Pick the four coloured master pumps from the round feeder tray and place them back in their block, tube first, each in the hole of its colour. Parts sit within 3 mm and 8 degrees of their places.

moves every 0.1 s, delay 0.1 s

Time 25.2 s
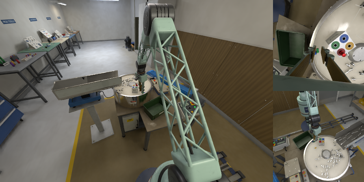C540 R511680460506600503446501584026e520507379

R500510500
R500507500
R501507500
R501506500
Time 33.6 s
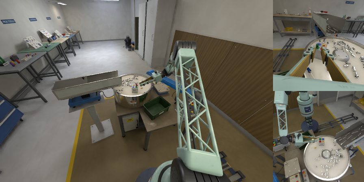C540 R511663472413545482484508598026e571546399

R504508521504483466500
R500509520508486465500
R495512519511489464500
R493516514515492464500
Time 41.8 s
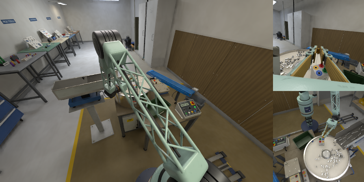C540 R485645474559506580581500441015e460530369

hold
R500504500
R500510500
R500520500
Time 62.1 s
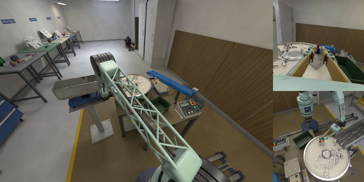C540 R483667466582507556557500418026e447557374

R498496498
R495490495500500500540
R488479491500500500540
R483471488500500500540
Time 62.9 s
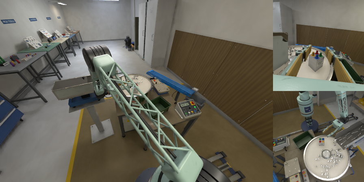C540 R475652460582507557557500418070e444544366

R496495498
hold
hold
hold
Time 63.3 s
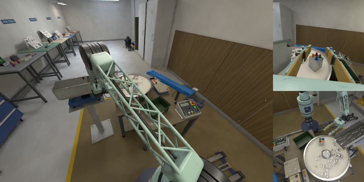C540 R472648458582507556556500417070e443542364

hold
hold
hold
hold
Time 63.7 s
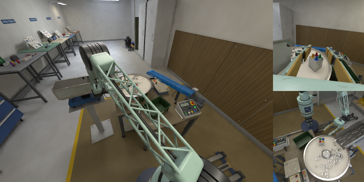C540 R472649458582507556556500417070e443542364

hold
hold
hold
hold
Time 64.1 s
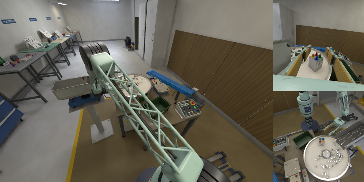C540 R472649458582506556556500417070e443542364

done
